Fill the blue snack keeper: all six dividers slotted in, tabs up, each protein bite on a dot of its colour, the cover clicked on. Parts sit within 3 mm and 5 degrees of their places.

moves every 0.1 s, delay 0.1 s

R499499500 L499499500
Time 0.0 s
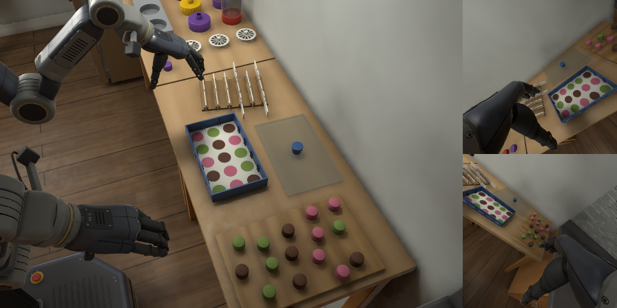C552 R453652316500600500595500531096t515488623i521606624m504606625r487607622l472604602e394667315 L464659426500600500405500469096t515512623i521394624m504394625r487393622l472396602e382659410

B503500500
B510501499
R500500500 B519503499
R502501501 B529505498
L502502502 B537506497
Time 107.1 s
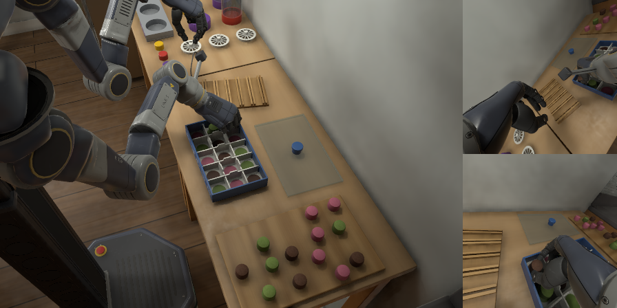C552 R495708436517595528590497457012t515528624i515567626m506544571r490540563l478540557e447662356 L469664476500600500400500506013t515467624i524439626m506439626r490460566l478461559e418668436

R499500499t499501500i500498500
R499501499t500499500i500499500
Rt500498500i500502500
Rt500496500i500503500
R499499499t500495500i500504500
R499496499
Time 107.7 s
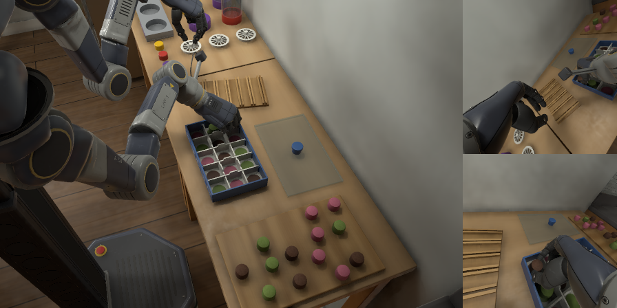C552 R495708436517595528590497457012t516528624i515567626m506544571r490540563l478540557e447662356 L469664476500600500400500506013t515467624i524439626m506439626r490460566l478461559e418668436

R500487498500499499500t500494501i500505500
R500479496500497499500t500494501
R504476484500490500500i500504500
R507478469500483501500t500499500i499500500m500500501r500500501l500500501
R510485455501478501500t500501500i500498500m500500502r500500502
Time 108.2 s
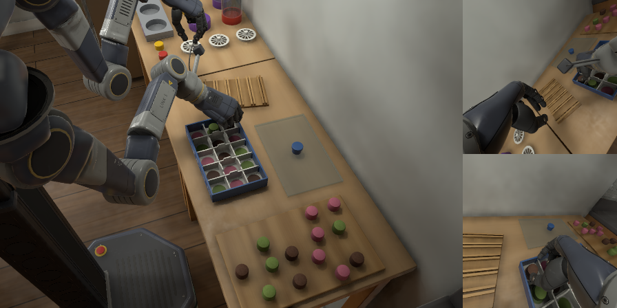C552 R496701434515595529593496464021t516522625i515572626m506544571r490540563l478540557e446664352 L469664476500600500400500506013t515467624i524439626m506439626r490460566l478461559e418668436

R513493445501475501500l500500502
R514498442500474500500i500498500m500500502r500500502
R513499443500474500500
R513499445500474500500l501499501
R513499446500474500500
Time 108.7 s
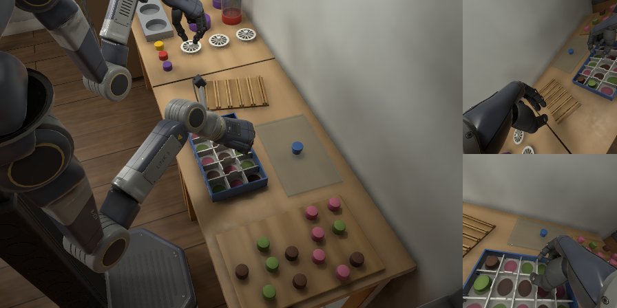C552 R502697406498595533600499509019t516523625i515570626m506543573r490540566l478540559e431671325 L469664476500600500400500506013t515467624i524439626m506439626r490460566l478461559e418668436

R513500446500475500500
R513500446500475500500
R512500446499473500500
R512499446500473500500
R513499446500473500500
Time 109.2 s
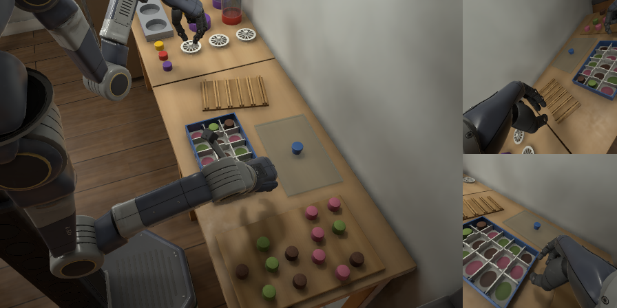C552 R509697375483595528584499554019t516523625i515570626m506543574r490540566l479539560e426671324 L469664476500600500400500506013t515467624i524439626m506439626r490460566l478461559e418668436

R513500446499473500500
R511504449499474500500
R510509455499476501500
R507512469499482501500
R503514483499488500500
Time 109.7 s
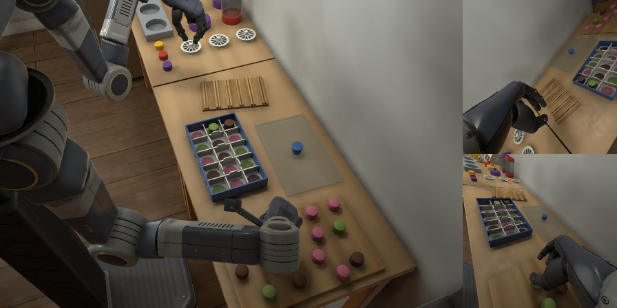C552 R515699347472595517550499587019t516523625i515570626m506543574r490540566l479539560e447669327 L469664476500600500400500506013t515467624i524439626m506439626r490460566l478461559e418668436

R500510494499493500500
R499503499
hold
R499500500
Rt499499500i500502500
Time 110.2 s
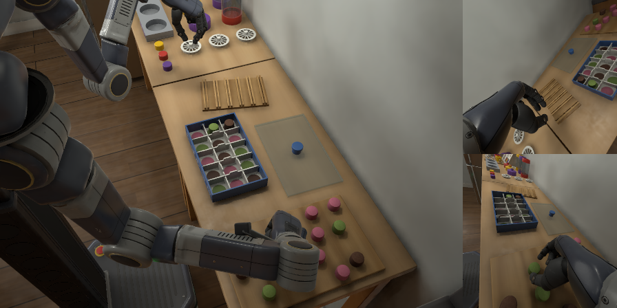C552 R516703342470595513539500592019t516523625i515570626m506543574r490540566l479539560e451668326 L469664476500600500400500506013t515467624i524439626m506439626r490460566l478461559e418668436

R499504500
R499508500
R499509500
R499508499
R499505499
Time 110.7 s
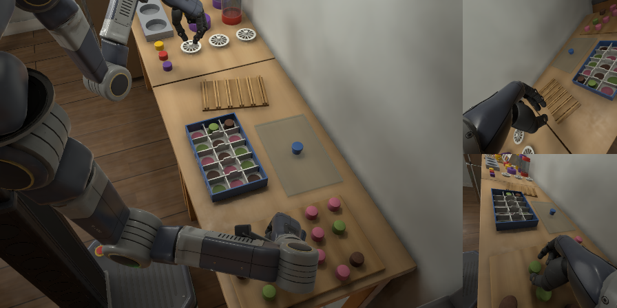C552 R516706342470595513539500592021t515522625i515572626m506543574r490540566l479539560e451668326 L469664476500600500400500506013t515467624i524439626m506439626r490460566l478461559e418668436

R499502500
hold
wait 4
R499499500
hold
hold
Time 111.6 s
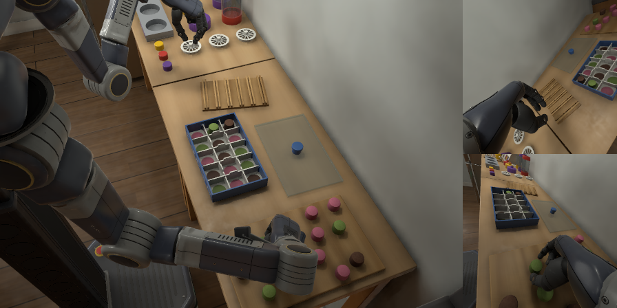C552 R516707343470595513539500592021t515522625i515572626m506543574r490540566l479539560e451668326 L469664476500600500400500506013t515467624i524439626m506439626r490460566l478461559e418668436

Rt500504500i500497500
Rt500507500i500494500
hold
Rt500506500i500494500
Rt500501499i500498499
Rt500503499i500496499m500500499r500500499l500500499
Rm500500498r500500498l500500498
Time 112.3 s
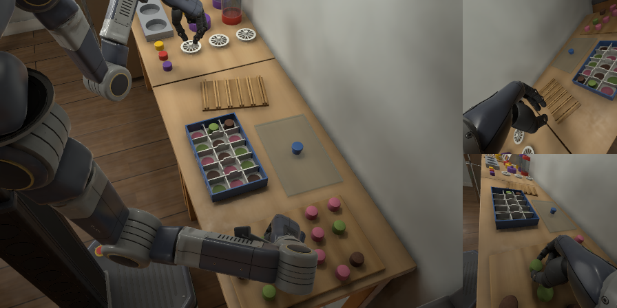C552 R516707343470595513539500592012t515528625i515567626m506543574r490540566l479539560e451668326 L469664476500600500400500506013t515467624i524439626m506439626r490460566l478461559e418668436

Rr500500497
R499499500m500500498l500501498
R499492500
R499483500
R498476502
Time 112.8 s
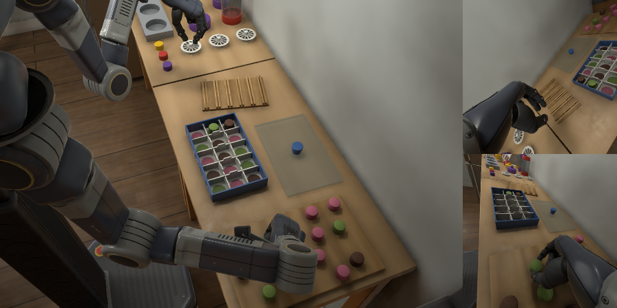C552 R516706343470595513539500592013t515527625i515567626m507544571r490540563l479540557e451668326 L469664476500600500400500506013t515467624i524439626m506439626r490460566l478461559e418668436

R496474504
R490476517
R482481532
R476488543
R474495547
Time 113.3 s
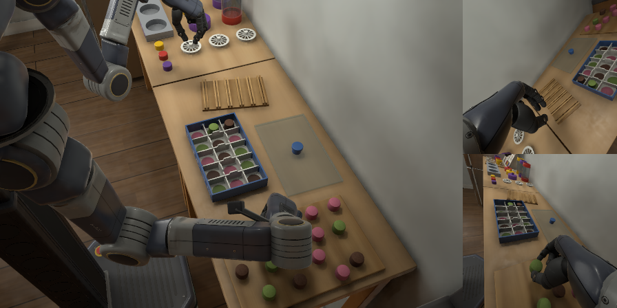C552 R512694350470595513539500592013t515527625i515567626m507544571r490540563l479540557e448668328 L469664476500600500400500506013t515467624i524439626m506439626r490460566l478461559e418668436

R473499549
R473499549
R473499549
R473500549
R473500548
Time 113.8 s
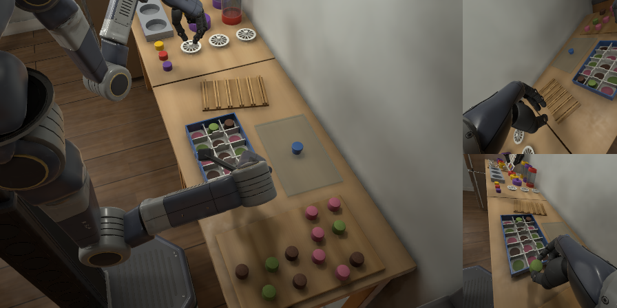C552 R498692378470595512539500592013t515527625i515567626m507544571r490540563l479540557e436670328 L469664476500600500400500506013t515467624i524439626m506439626r490460566l478461559e418668436

R474499548
R473499549
R473500549
R475503544
R479507538
